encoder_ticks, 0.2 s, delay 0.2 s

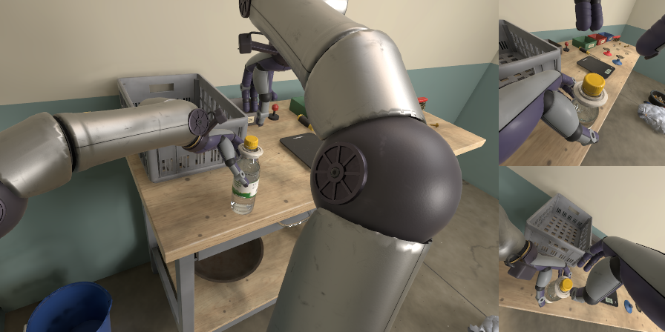R joints -11 15 69 -21 62 0, 544 -311 283, 1 -1 -100, 99 14 1, 46, tips 16 20 137, 25 83 138, 5 83 138, -11 31 88. L joints -45 59 54 4 33 38, 545 -310 129, -26 -63 -73, -95 29 9, 83, tips 17 -2 137, 27 -101 138, 5 -101 138, -16 -101 134. Camera 11 -175 535, 79 -21 -58, -17 -98 11
1920,2216,2832,1813,2755,2052,46,16,20,137,25,83,138,5,83,138,-11,31,88,1533,2719,2666,2093,2425,2479,83,17,-2,137,27,-101,138,5,-101,138,-16,-101,134

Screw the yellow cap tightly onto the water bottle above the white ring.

1919,2216,2832,1812,2755,2053,46,15,20,137,25,83,138,5,83,138,-11,31,88,1560,2683,2754,2296,2302,2295,82,17,-3,137,27,-101,138,5,-101,138,-16,-101,133
